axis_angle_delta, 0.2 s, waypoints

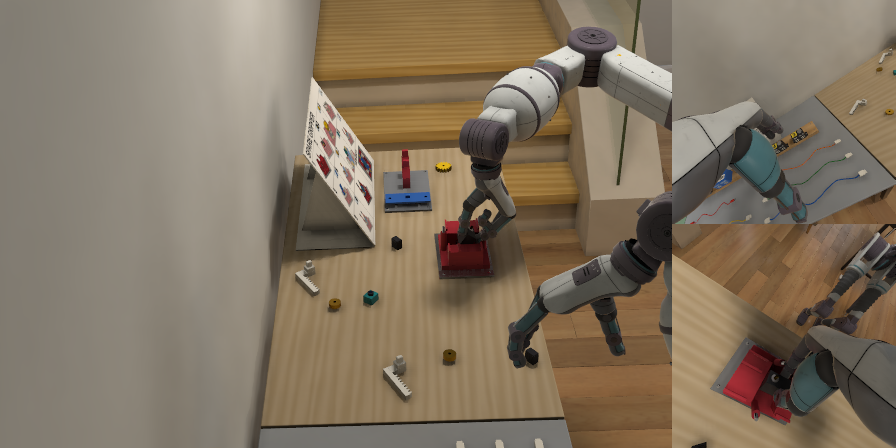R 674 -286 76, 53 0 -85, -85 3 -53, 9, tips 21 37 153, 24 77 155, 9 55 80. L 613 432 350, 0 0 -100, -100 0 0, 119, tips 21 14 152, 30 -130 154, 6 -130 154. Base. Camera 873 1467 1257, 5 -84 -54, -100 -2 -7

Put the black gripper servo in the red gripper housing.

right position: 0.4 0.1 0.5; rotation: -0.02 1.00 -0.05 9.0; gripper: 0.0; thumb: 0.2 1.8 -0.6; index: 0.3 -1.9 -0.6; middle: 0.0 0.1 -0.1
left position: 0.0 0.0 0.0
